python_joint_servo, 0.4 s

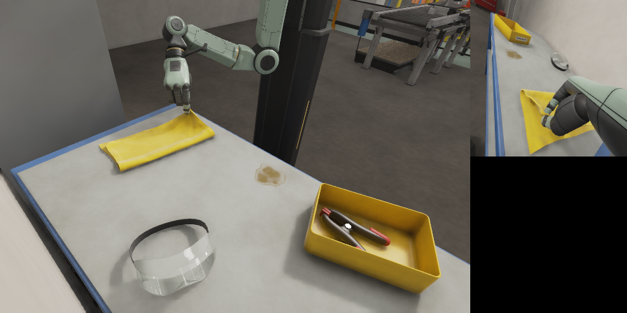R joints 36 -4 118 44 -105 -64, 422 -71 72, 0 12 -99, 71 70 8, 0, tips 20 47 147, 22 67 149, 8 54 76, -13 52 68. Torso joints 730. Camera 921 573 525, -60 -49 -64, -67 74 5
arm.servo_j([0.635, -0.078, 2.061, 0.766, -1.838, -1.115])
arm.gripper.move(0.000)
arm.move_thumb(0.020, 0.047, 0.147)
arm.move_index(0.022, 0.067, 0.149)
arm.move_middle(0.008, 0.054, 0.076)
arm.move_ring(-0.013, 0.052, 0.068)
torso.move(0.730)

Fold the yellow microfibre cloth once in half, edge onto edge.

arm.servo_j([0.727, -0.081, 2.034, 0.821, -1.859, -1.193])
arm.move_thumb(0.021, 0.057, 0.144)
arm.move_index(0.024, 0.057, 0.145)
arm.move_ring(-0.013, 0.051, 0.068)
